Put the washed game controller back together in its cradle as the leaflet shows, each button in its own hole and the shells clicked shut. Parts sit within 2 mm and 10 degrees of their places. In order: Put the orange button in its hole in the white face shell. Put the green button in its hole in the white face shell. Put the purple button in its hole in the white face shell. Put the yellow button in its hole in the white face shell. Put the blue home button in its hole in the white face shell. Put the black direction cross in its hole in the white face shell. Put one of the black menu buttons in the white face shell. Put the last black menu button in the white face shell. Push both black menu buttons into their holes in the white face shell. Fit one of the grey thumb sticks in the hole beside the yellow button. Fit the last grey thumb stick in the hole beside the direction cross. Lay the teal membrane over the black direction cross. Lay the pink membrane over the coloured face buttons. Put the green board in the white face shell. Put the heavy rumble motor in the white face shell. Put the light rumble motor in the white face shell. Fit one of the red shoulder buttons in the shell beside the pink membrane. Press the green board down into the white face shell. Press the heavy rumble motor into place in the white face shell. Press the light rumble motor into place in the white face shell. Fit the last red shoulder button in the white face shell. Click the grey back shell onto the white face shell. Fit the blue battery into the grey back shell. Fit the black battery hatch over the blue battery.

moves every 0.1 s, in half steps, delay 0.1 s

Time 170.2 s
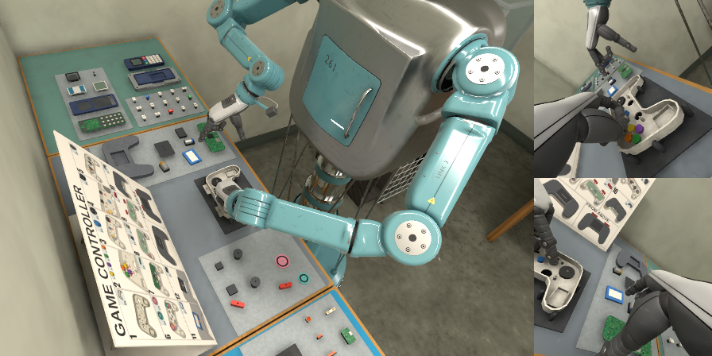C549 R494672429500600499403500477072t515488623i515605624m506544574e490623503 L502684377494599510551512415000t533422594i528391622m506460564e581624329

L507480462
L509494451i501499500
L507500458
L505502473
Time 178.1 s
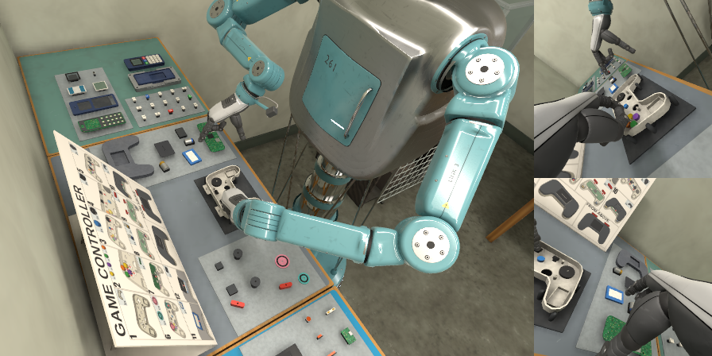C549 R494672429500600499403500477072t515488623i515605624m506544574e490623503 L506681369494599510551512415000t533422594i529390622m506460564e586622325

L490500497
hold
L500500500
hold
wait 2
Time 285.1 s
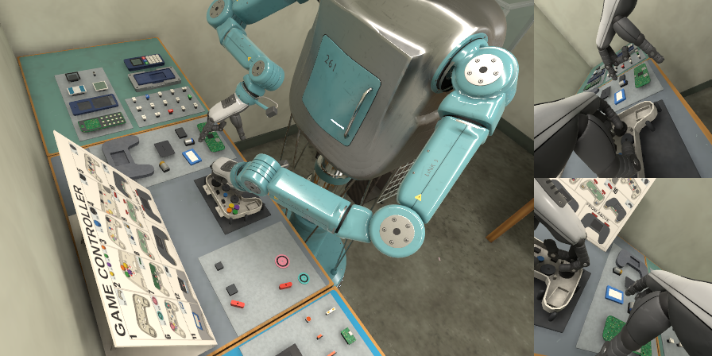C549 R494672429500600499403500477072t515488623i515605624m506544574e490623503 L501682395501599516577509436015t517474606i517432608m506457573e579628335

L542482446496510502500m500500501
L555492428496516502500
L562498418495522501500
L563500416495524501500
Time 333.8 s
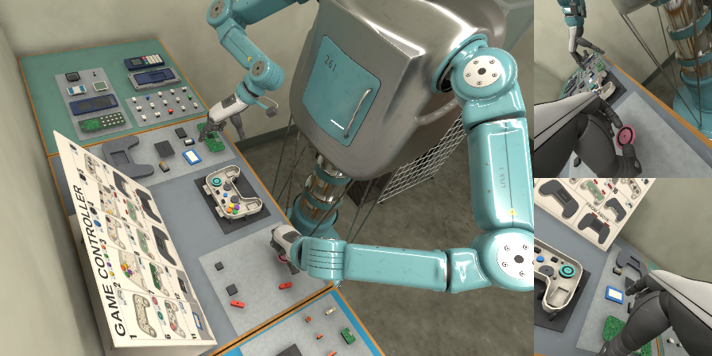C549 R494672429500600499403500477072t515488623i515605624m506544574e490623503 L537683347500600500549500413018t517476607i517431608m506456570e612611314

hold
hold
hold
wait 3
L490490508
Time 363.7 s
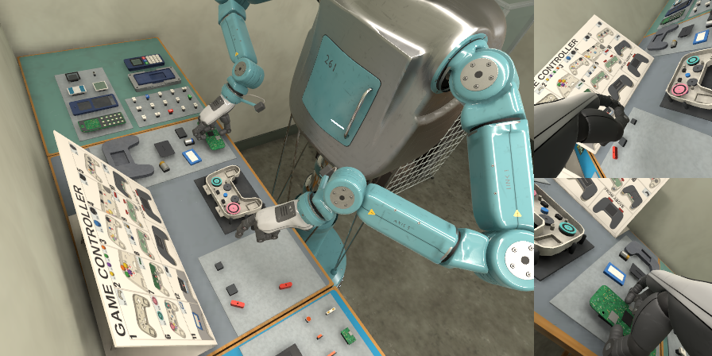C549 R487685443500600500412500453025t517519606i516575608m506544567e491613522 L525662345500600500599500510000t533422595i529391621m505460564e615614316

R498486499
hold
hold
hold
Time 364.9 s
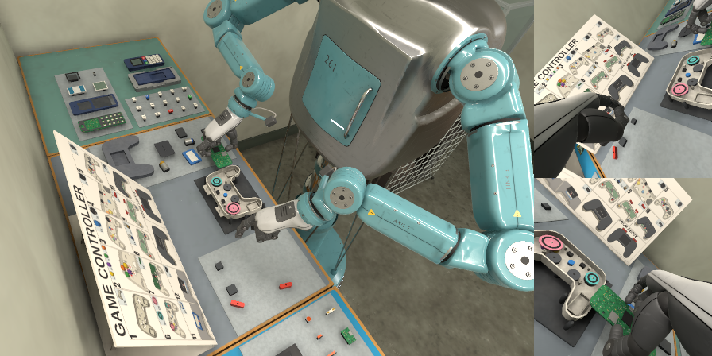C549 R494678416500600500413500451025t517519606i516575608m506544565e488622500 L525662345500600500599500510000t533422595i529391621m505460564e615614316

R532500398500496500500e511520394
R532502405500496500500e518516401
R527504418e521512419
R521508435499498502500
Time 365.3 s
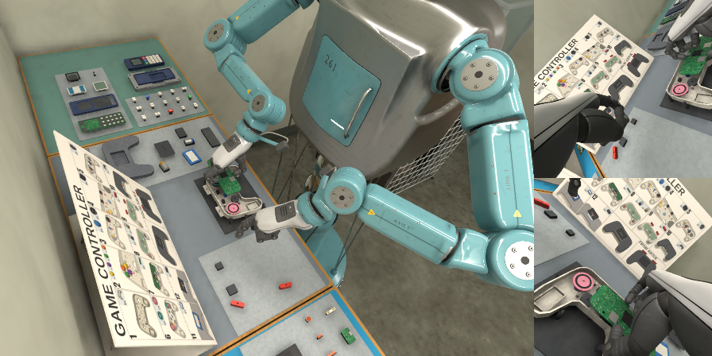C549 R500678395500600501414501449025t517519606i516575608m506544565e491628477 L525662345500600500599500510000t533422595i529391621m505460564e615614316

R513510459
R505512480
R501508494
hold
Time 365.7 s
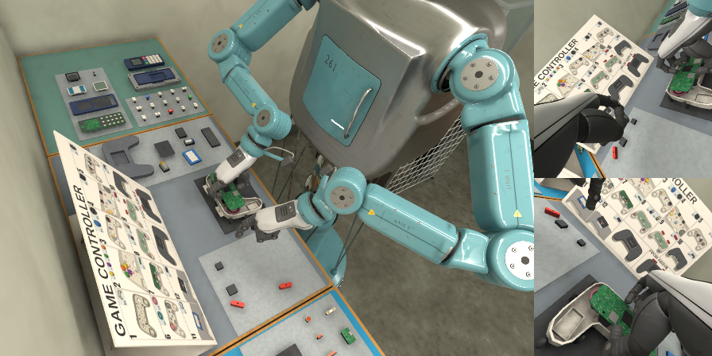C549 R502681387500600500414500448025t517519606i516575608m506544565e494629468 L525662345500600500599500510000t533422595i529391621m505460564e615614316

hold
R500500500
R500502500
R501504498
R501508498
R501510498
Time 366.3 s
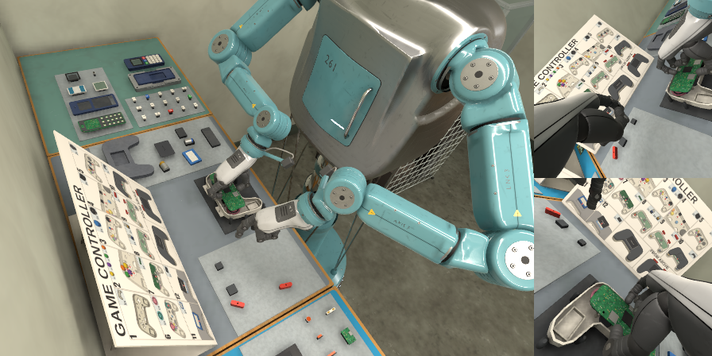C549 R503681387500600500415500448025t517519606i516575608m506544565e495630468 L525662345500600500599500510000t533422595i529391621m505460564e615614316

R500508500
hold
hold
hold
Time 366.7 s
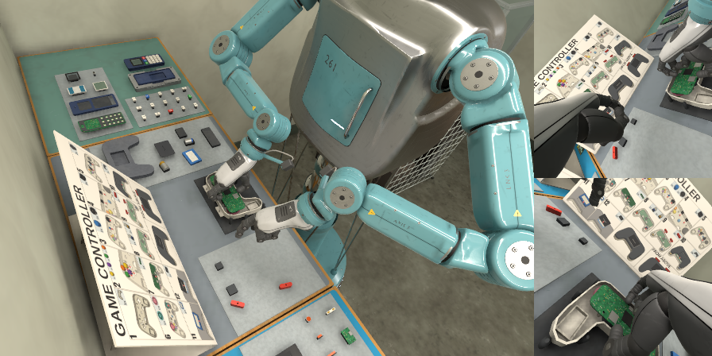C549 R503683387500600500415500448025t517519606i516575608m506544565e495630468 L525662345500600500599500510000t533422595i529391621m505460564e615614316

R501500498
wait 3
Rt499501500i500498499
Rt500500501i500499500
Rt500499500i500501500
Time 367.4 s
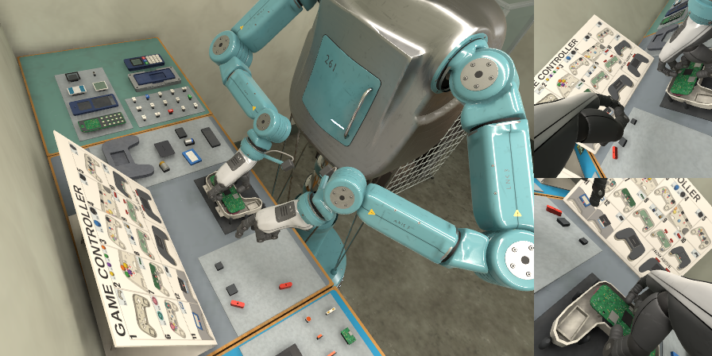C549 R503683387500600500415500448025t516519606i516575608m506544565e495630468 L525662345500600500599500510000t533422595i529391621m505460564e615614316

Rt500498500i500502500
R500502500t500497500i500503500
Rt499497501
Rt500498501
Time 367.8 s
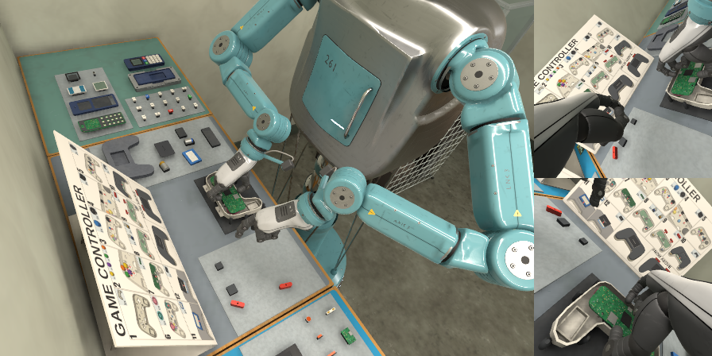C549 R503683387500600500415500448028t516517607i516577608m506544565e495630468 L525662345500600500599500510000t533422595i529391621m505460564e615614316

Rt500498501
Rt500498501
hold
R495496504500498500500t500498501
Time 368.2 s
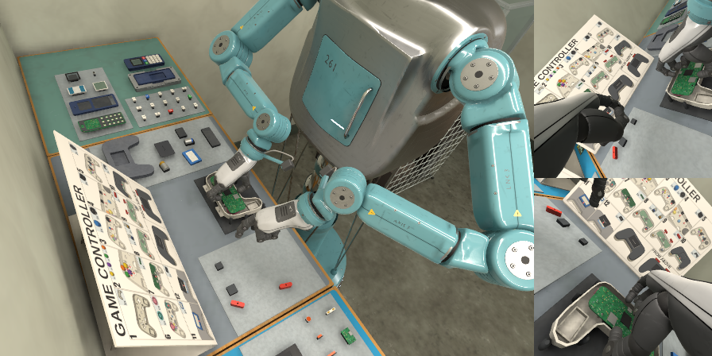C549 R503683387500600500415500448029t516517607i516578608m506544565e495630468 L525662345500600500599500510000t533422595i529391621m505460564e615614316

R486486508500496500500
R469482512500482500500t500499500i499501500m500500501
R452486517500460500500t500500499i500501500m500500505
R442492523500442500500t500501499m500500506e442444568
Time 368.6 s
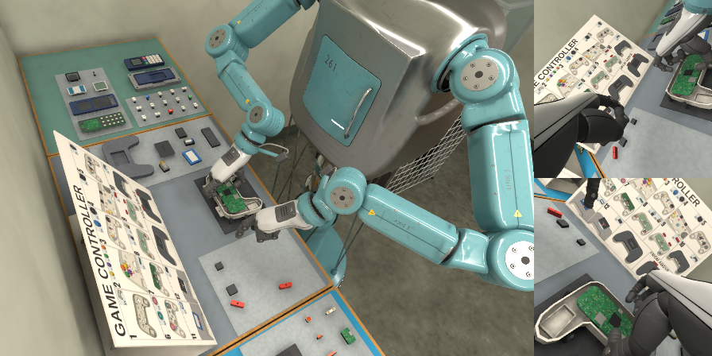C549 R498680389500600500420500439031t516515608i516578608m506544566e492628471 L525662345500600500599500510000t533422595i529391621m505460564e615614316

R441498527501434498500m500500506
R440500529501430498500m500500504
R442500530499430497500
R443500528499434497500
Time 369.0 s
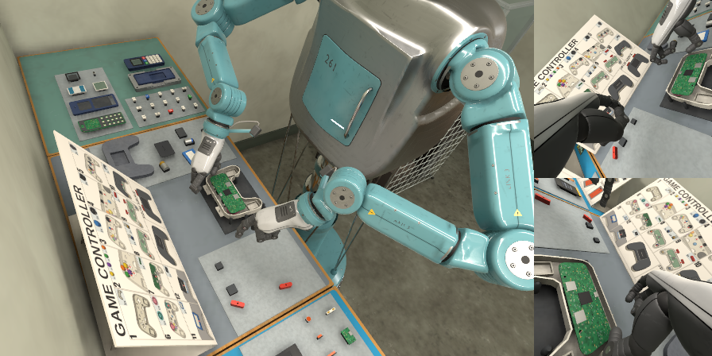C549 R486680394500600501459501409030t516516607i516578608m506544573e481616485 L525662345500600500599500510000t533422595i529391621m505460564e615613316

R448500524498440499500m500500501e466428510
R451500519498446499500e469428493
R455498517500452500500e479444485
R457498513500458500500e489470487
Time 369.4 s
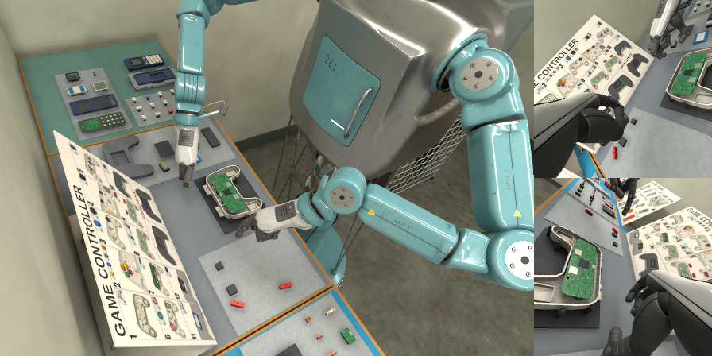C549 R475680400500600500501500400030t516516607i516578608m506544574e474601488 L525662345500600500599500510000t533422595i529391621m505460564e615614316

R461500514500458500500e501502491
R459502517501452498500e511532493
R453500520501442498500e514540481
R449502523500440500500e510530461
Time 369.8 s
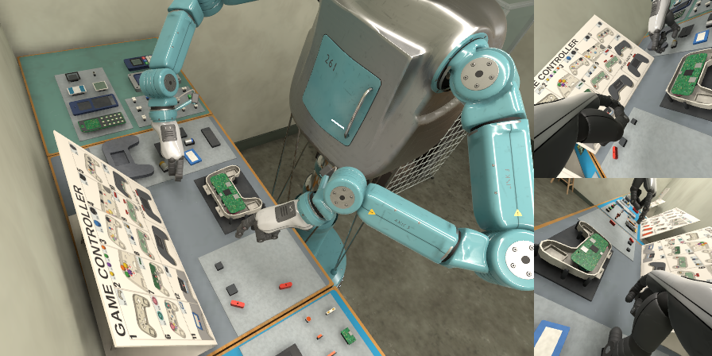C549 R465680403500600501534501406030t516516607i516578608m506544574e474600486 L525662345500600500599500510000t533422595i529391621m505460564e615613316

R450502521500448500500e508516449
R459502517500464500500e508508453
R474506512500482500500e505504468
R486506508
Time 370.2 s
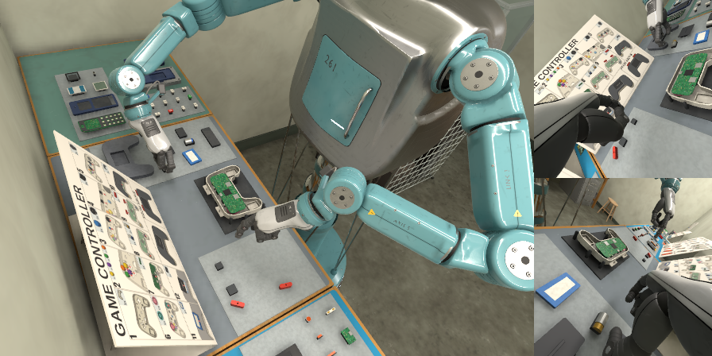C549 R456680407501600500563500422030t516516607i516578608m506544574e476605477 L525662345500600500599500510000t533422595i529391621m505460564e615613316

hold
hold
hold
L492504516502506501500
L486510534503516502500
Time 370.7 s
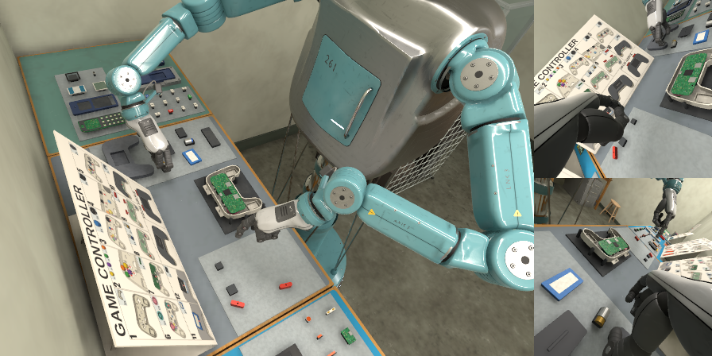C549 R455680408500600500563500423030t516516607i516578608m506544574e476605475 L525662345500600500599500510000t533422595i529391621m505460564e615614316

R499502502 L478516555505538508500
L473522568509558512500
R500500500 L470524576509568515500
L469524577510570518500
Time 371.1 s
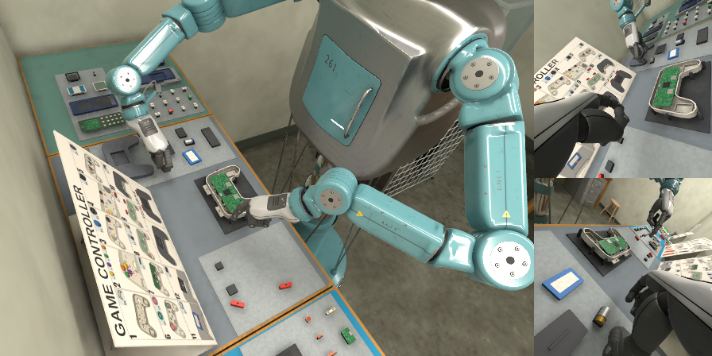C549 R455681408500600500563500422030t516516607i516578608m506544574e476605475 L520666356496600505599505484000t533422595i529391621m505460564e611616317

L469530577509570520500
L472536569506566520500
L479542550503552518500
L487546532503536514500
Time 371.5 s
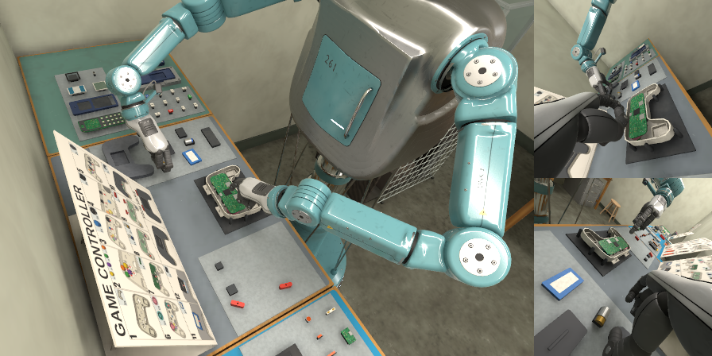C549 R455680408500600500563500422030t516516607i516578608m506544574e476605475 L514672373487598515576519438000t533422595i529391621m505460564e601618319

L495538516503518507500
L499526506501506503500
L499514502
hold
